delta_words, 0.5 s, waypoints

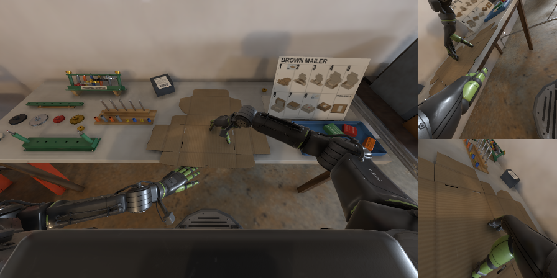R 55 573 426, 2 100 -1, -70 2 72, 96, tips 15 -12 123, 21 106 124, 3 110 125, -13 107 122, -28 104 102. L -115 627 176, 5 100 5, -65 7 -76, 29, tips 56 -104 74, 26 -142 99, 4 -153 102, -17 -144 99, -39 -120 88. Base. Head 0 55. Camera 1297, 0 82 57, 100 0 0

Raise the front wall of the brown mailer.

R right 1 down 7 near 3 tipnear 2 tipright 1t500500500m502496502 L up 36 away 12 tipaway 0 open 1t500501500i500498497m500500500r499498497l500498497 B500499500 E500500
